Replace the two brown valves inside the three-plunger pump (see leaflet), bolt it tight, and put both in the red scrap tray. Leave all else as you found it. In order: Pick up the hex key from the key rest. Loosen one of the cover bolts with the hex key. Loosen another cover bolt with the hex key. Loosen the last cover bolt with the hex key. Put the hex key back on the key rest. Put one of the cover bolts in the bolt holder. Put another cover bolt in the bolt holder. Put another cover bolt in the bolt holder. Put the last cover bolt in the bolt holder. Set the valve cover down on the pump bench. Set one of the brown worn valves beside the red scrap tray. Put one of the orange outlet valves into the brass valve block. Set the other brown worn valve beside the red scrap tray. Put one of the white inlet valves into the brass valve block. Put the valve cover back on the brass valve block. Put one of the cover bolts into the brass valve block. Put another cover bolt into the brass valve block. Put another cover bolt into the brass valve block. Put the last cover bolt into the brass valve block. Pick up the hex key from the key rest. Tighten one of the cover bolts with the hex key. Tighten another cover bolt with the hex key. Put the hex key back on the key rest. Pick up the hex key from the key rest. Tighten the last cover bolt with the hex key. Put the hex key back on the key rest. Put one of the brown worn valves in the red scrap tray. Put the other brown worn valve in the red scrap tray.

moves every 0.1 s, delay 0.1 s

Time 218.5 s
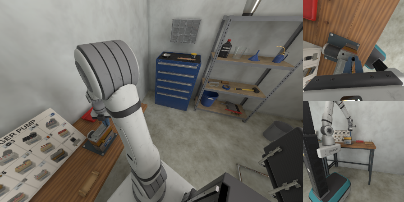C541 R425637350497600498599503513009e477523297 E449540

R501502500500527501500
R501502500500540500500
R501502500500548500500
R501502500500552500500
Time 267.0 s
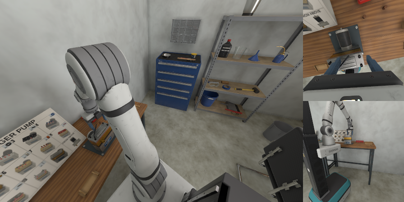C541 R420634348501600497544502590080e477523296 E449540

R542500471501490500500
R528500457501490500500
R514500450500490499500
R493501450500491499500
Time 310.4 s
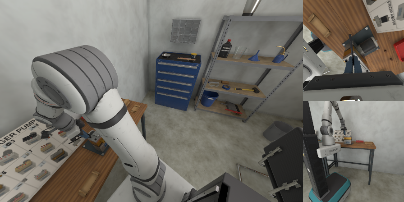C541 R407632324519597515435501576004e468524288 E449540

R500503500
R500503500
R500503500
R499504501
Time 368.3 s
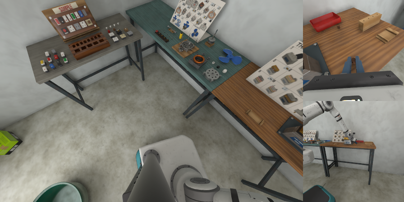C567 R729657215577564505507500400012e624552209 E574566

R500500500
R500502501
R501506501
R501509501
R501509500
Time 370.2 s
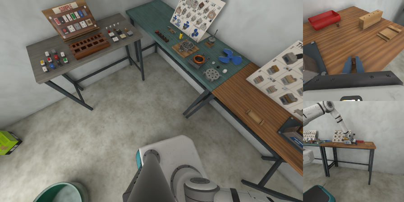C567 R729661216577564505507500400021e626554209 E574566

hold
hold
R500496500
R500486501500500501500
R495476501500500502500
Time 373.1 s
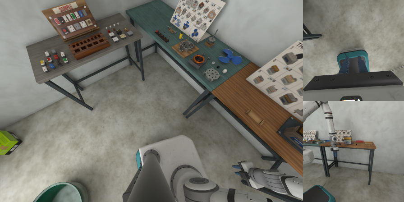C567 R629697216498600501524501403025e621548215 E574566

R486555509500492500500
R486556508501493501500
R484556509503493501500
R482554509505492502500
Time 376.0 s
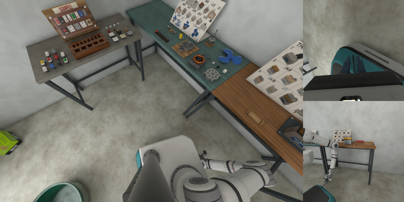C567 R593793237465586537557551435016e631654219 E574566

R496509505
R498506504
R499504503
hold
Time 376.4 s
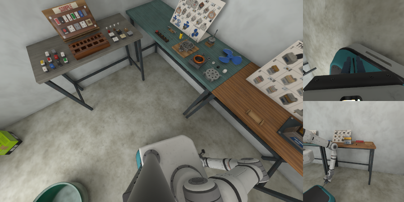C567 R591797239465586537557551436016e629657221 E574566

hold
hold
R500500500500500500484
hold
hold
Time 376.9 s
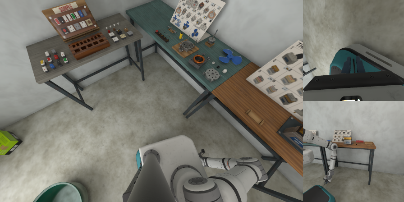C567 R591797240465586537557551436006e629657221 E574566

hold
hold
hold
R500496500
R500489500
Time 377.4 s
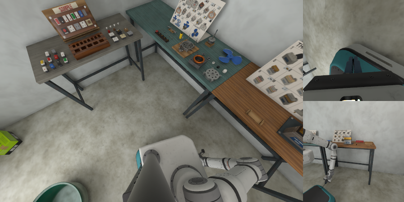C567 R591796240465586537557551436004e629657221 E574566

R501483500
R501480501
R501484501
hold
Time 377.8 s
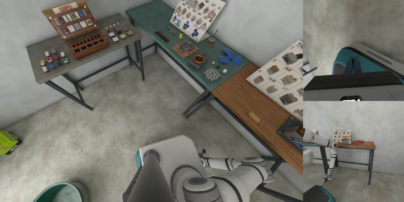C567 R592789240465586537557551435004e632651222 E574566

R499498500
hold
hold
R507488502
R514475503
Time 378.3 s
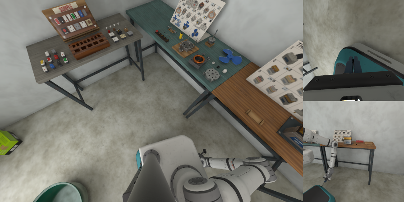C567 R591789240465586537557551435004e633649222 E574566

R521464501499501499500
R522459497497502499500
R525454494493505497500
R527452491490507495500
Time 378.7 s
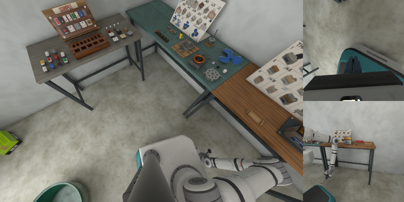C567 R600774240467588536556548433004e639631223 E574566

R526452486488509493500
R524453483487510492500
R523454481486511492500
R523455481485511492500
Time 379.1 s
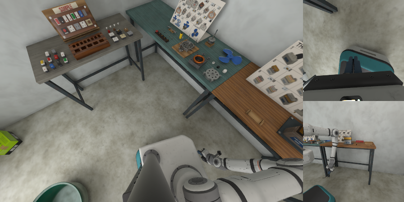C567 R610755235481595524551530419004e640608225 E574566

R525453480486511492500
R526450480487512493500
R526448479489513495500
R523448478491514496500
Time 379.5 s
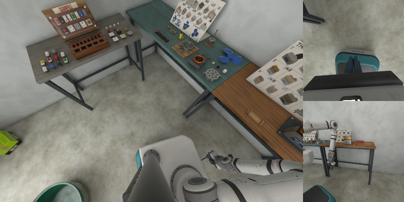C567 R620735227494599508539510408004e637585225 E574566

R521449475494515497500
R520451472496515498500
R520452472498515500500
R520452473499515500500
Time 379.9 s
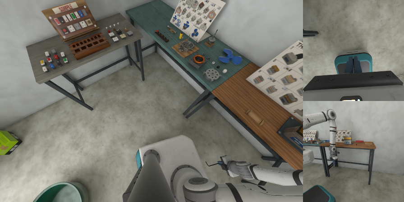C567 R628715217498600501519501402004e630563215 E574566

R519452474500516500500
R518452475500516500500
R518451475500515500500
R519450474500515500500
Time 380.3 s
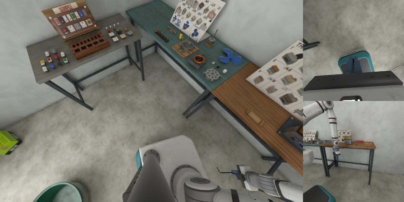C567 R636696207498600502497502400004e619545205 E574566

R520451472500516500500
R521453471501516500500
R525455468503516499500
R528458465505516497500
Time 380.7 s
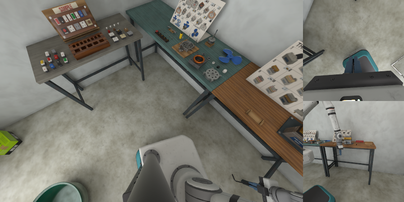C567 R645676195499600503476503403004e606533197 E574566

R531465461506515496500
R533471458507515495500
R534475457509515493500
R534477456510515492500
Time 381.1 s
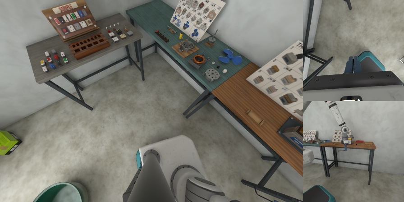C567 R658662179506599512456514411004e600530187 E574566

R534477456511515492500
R535477456511515492500
R535477454511514492500
R535478453510514492500
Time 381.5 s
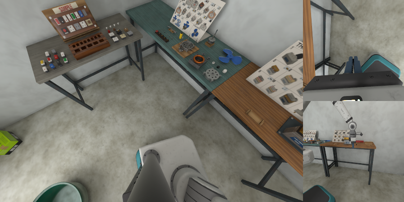C567 R671653161521595524441532426004e600533176 E574566

R534478453510514492500
R532479456510514492500
R526483464508512493500
R519489475506509495500
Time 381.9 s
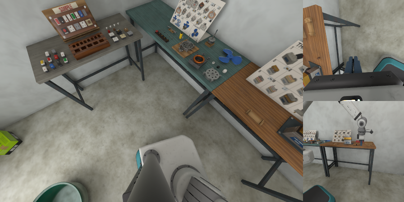C567 R685644143536588532433548443004e601539166 E574566

R511494488503505497500
R504498496
hold
hold
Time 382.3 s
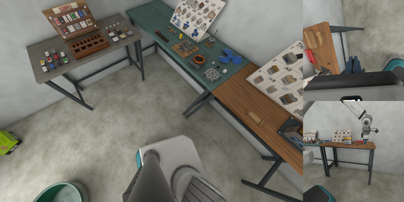C567 R688642138541585533431552450004e602541164 E574566

B501500500
B506500500
B513500500
B520500500
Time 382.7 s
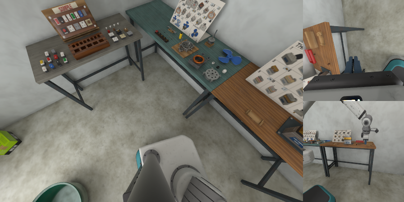C567 R688642138541585533431552449004e602541164 E574566

B526500500
B532500500
B538500499
B544500499
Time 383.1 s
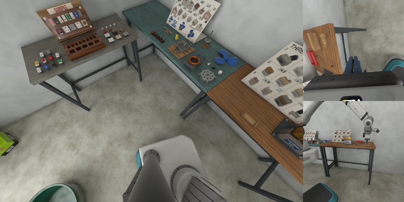C567 R688642138541585533431552449004e602541164 E574566

B548500499
B551500499
B554500499
B556500499
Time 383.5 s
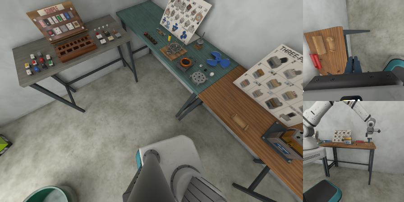C567 R688642138541585533431552449004e599541163 E574566

B556500499
B555500498
B554500498
B552500498
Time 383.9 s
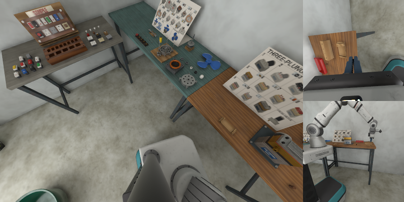C567 R688642138541585533431552449004e599541163 E574566

B549499498
B545499498
B541499498
B535499499
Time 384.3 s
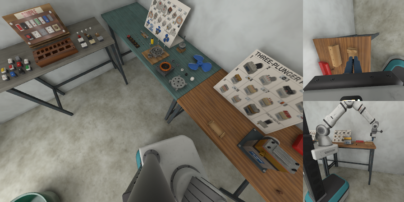C567 R688642138541585533431552449004e600541163 E574566

B528499500
B522499501
B515499502
B508499502
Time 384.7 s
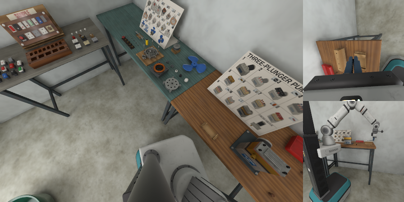C567 R688642138541585533431552449004e601541164 E574566

hold
hold
hold
R499508501503496503500 B500500500
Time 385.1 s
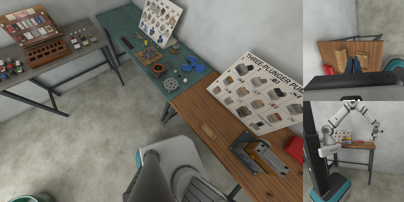C567 R688642138541585533431552449004e602541164 E574566

R497516502507491505500
R497523502509488507500
R497523502509488506500
R498522502507491505500
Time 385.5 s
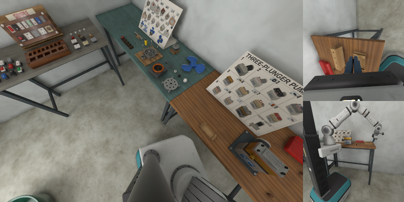C567 R687651139527584548435552445004e608550158 E574566

R499521501505494503500
R499518500503497502500
R499515500
hold
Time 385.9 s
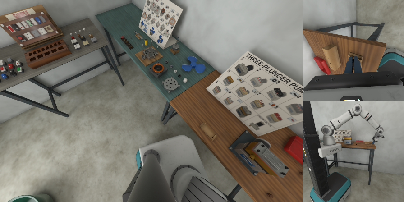C567 R687657139523582552436553444004e611558155 E574566

R500503501
hold
R500500500
hold
R500501500499500500500
R500504500497502499500
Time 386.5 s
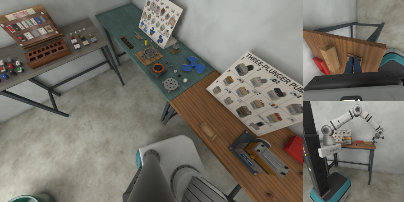C567 R687658139523582552436553444004e612558155 E574566

R500505500496502498500
R500505500
R500505500
R500505500
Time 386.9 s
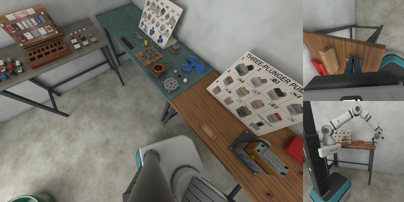C567 R687660139525584548436552443004e612557156 E574566

hold
R499501500
hold
hold
hold
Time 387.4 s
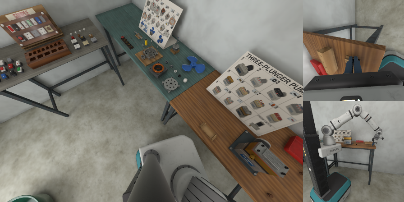C567 R687661139525584548436552443004e612558155 E574566

E499500
E487498
E464494
E433488
E401482
E373477
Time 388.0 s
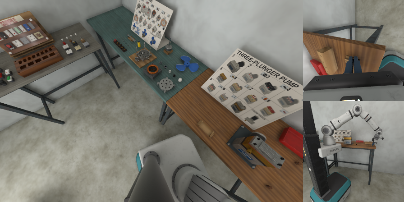C565 R699662168517584552445552434004e622558173 E566564

E350473
E335470
E328468
E329469
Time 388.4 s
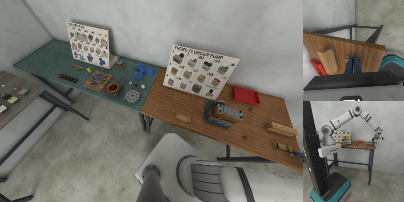C559 R700664291485584552492552415004e633560251 E531558

E339471
E357474
E383479
E414484
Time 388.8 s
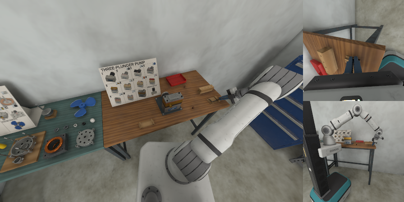C551 R611667405454584530550552430004e587563332 E490551

E448491
hold
hold
hold
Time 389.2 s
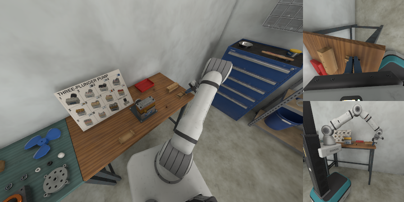C550 R578667422450584521561552440004e567564346 E480549

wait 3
R500500500500500500514
R500500500500500500507
hold
hold
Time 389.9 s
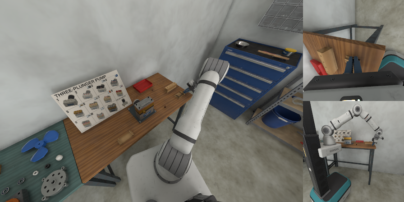C550 R577667423450584521561552440011e566564346 E480549

R501500499
R506492497
R509483493
R502473485502502497500
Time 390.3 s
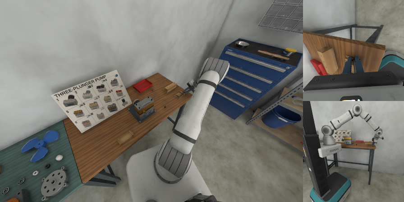C550 R579664421450584521561552440011e567562344 E480549

R490471477504504494500
R480476469506506490500
R477487466506506489500
R482501477504504493500
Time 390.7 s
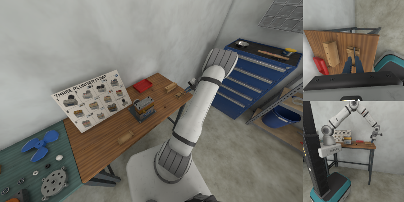C550 R574656412460587529562550440011e558544332 E480549

R490511491
R498512500500500499500
hold
hold
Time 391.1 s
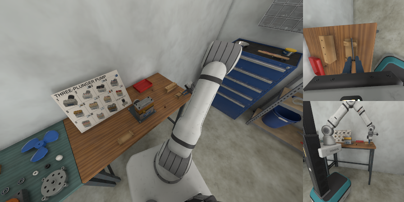C550 R570659407465588532563548439011e556543331 E480549

R500499500
hold
R498502501
R497508504
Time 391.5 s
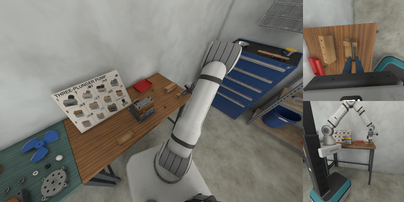C550 R570658407465588532563548439011e557543332 E480549

R496513506
R496513507
R497510505
R497508504
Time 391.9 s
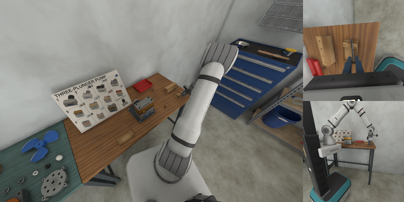C550 R569663410465588532563548439011e557546335 E480549

R498508503
R498507503
R499505503
R499503503
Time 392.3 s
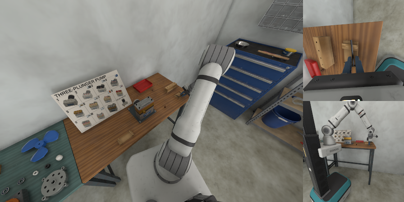C550 R568666411465588532563548439011e557548337 E480549

R499502502
hold
hold
R500500499
